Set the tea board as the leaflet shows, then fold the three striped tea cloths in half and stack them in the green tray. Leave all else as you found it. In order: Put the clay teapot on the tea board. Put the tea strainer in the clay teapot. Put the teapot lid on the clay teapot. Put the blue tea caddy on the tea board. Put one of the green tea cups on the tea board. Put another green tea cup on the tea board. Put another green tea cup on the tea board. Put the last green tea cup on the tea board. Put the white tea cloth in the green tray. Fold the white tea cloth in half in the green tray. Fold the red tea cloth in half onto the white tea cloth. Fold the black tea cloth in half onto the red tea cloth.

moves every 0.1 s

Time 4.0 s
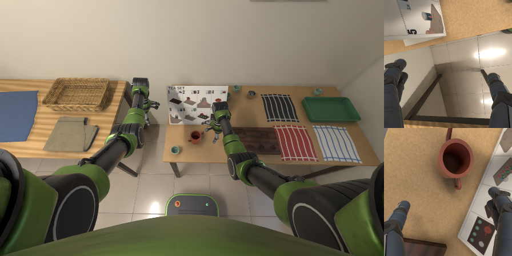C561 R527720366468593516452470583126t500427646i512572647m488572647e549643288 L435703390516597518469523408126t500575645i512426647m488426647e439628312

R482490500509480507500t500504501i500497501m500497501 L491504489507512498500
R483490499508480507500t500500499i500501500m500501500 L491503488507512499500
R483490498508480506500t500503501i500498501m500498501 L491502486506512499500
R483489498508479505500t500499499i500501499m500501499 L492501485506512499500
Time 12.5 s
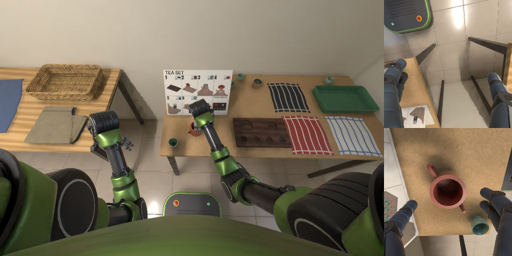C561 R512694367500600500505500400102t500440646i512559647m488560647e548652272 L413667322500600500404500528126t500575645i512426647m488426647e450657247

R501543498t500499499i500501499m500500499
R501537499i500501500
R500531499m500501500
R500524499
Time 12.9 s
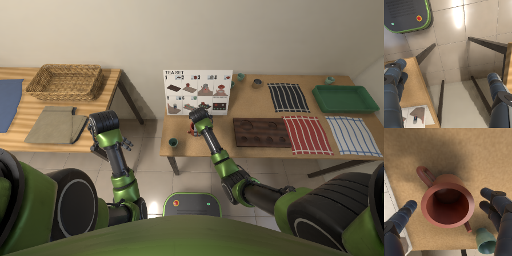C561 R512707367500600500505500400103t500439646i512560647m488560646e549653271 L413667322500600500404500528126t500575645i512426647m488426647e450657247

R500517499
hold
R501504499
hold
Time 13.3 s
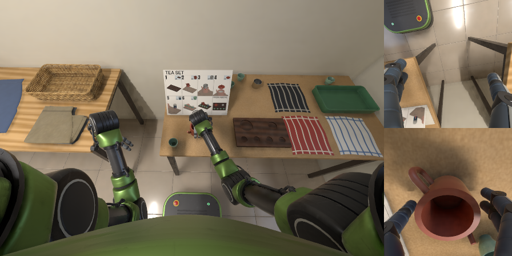C561 R512712367500600500505500400104t500439645i512560647m488560647e549653271 L413667322500600500404500528126t500575645i512426647m488426647e450657247

hold
hold
Rt500504500i500496500m500496500
Rt500505500i500495500m500495500
Rt500505500i500495500m500495500
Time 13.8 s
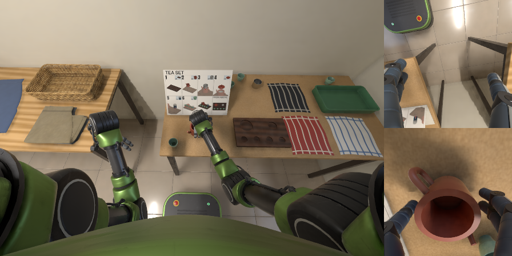C561 R512712367500600500505500400097t500443645i512557647m488557647e549653271 L413667322500600500404500528126t500575645i512426647m488426647e450657247

Rt500505500i500495500m500495500
Rt500505500i500495500m500495500
Rt500505500i500495500m500495500
Rt500505500i500495500m500495500
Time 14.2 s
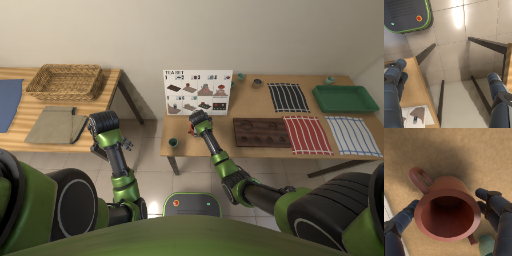C561 R512712367500600500505500400085t500448645i512551647m488551647e549653271 L413667322500600500404500528126t500575645i512426647m488426647e450657247

Rt500505500i500495500m500495500
Rt500505500i500495500m500495500
Rt500505500i500495500m500495500
Rt500501500i500495500m500495500
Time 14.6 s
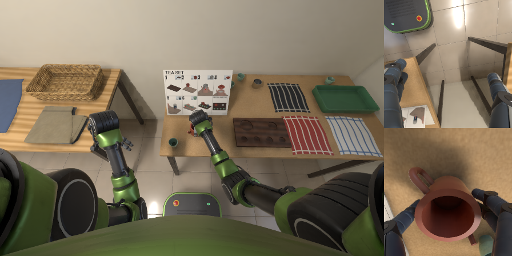C561 R512712367500600500505500400076t500453645i512545646m488546647e549653271 L413667322500600500404500528126t500575645i512426647m488426647e450657247

Ri500495500m500495500
Rt500499500i500495500m500500501
Rt500502500i500499500m500499500
Rt500510500i500495500m500494500
Rt500518498i500489499m500487499
Rt500523497i500484498m500483498
Rt500521497
Rt500521497i500482498m500481498
R500496499
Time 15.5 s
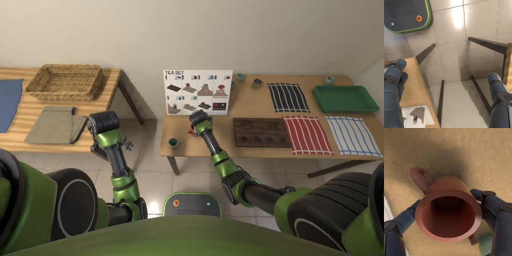C561 R512712367500600500505500400071t500455645i512542646m488545647e549653270 L413667322500600500404500528126t500575645i512426647m488426647e450657247

R500490499
R500479499
R501467499
R508460500500502500500
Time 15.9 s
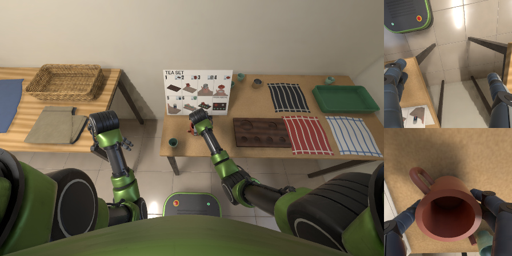C561 R512707367500600500505500400071t500455645i512542646m488545647e549653270 L413667322500600500404500528126t500575645i512426647m488426647e450657247

R519458501500505500500
R534464503500508500500
R546476504500510500500
R554487505500511500500
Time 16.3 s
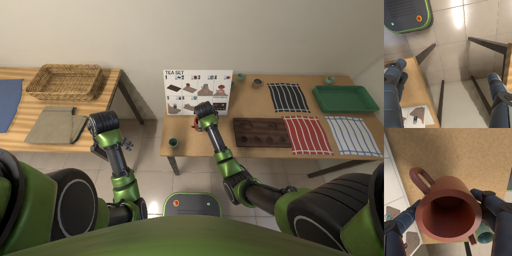C561 R520695368500600500498500400071t500455645i512542646m488545647e551653270 L413667322500600500404500528126t500575645i512426647m488426647e450657247

R557495506500512500500
R558497506500512500500
R558498506500512500500
R558498506500512500500
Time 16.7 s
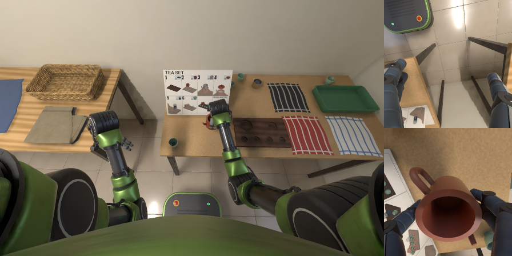C561 R538694370499600500485500401071t500455645i512542646m488545647e555654269 L413667322500600500404500528126t500575645i512426647m488426647e450657247

R558499506500512499500
R558499506500512499500
R558499505500512499500
R558498505500512500500
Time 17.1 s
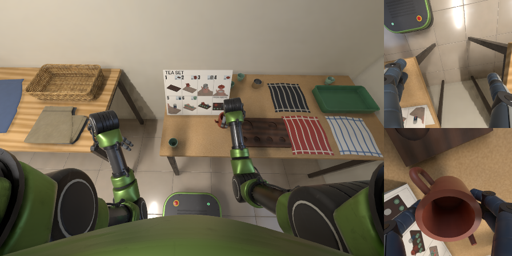C561 R557694372500600500471500404071t500455645i512542646m488545647e558654270 L413667322500600500404500528126t500575645i512426647m488426647e450657247

R558498505500512500500
R558498506500512500500
R558499506501512499500
R556500506501512499500
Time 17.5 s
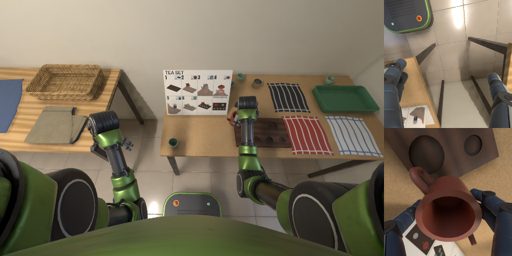C561 R576694374499600500459499409071t500455645i512542646m488545647e562653273 L413667322500600500404500528126t500575645i512426647m488426647e450657247

R553501505500513499500
R546504504500511499500
R536509503
R524512502
